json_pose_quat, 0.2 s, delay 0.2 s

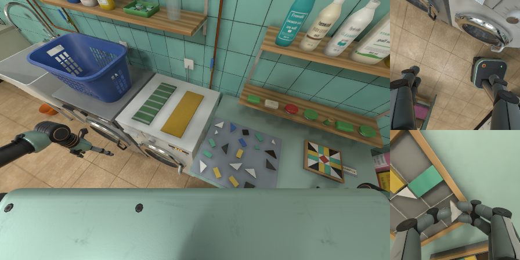R 147 -661 34, 0 0 -100, 66 76 0, 8, tips 0 -14 130, 12 11 131, -12 11 131. L 345 511 157, 0 0 -100, 0 -100 0, 126, tips 0 75 145, 12 -74 147, -12 -74 147. Base. Camera 118 0 801, 50 0 -87, 0 -100 0
{"right": {"position": [0.147, -0.661, 0.034], "rotation": [0.000, -0.350, -0.937, -0.001], "gripper": 0.008, "thumb": [0.000, -0.014, 0.130], "index": [0.012, 0.011, 0.131], "middle": [-0.012, 0.011, 0.131]}, "left": {"position": [0.345, 0.511, 0.157], "rotation": [0.001, 1.000, 0.000, -0.001], "gripper": 0.126, "thumb": [0.000, 0.075, 0.145], "index": [0.012, -0.074, 0.147], "middle": [-0.012, -0.074, 0.147]}, "base": [0.000, 0.000, 0.000]}

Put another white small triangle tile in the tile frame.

{"right": {"position": [0.114, -0.700, 0.033], "rotation": [0.000, -0.435, -0.900, 0.000], "gripper": 0.000, "thumb": [0.000, -0.011, 0.128], "index": [0.012, 0.008, 0.130], "middle": [-0.012, 0.007, 0.129]}}
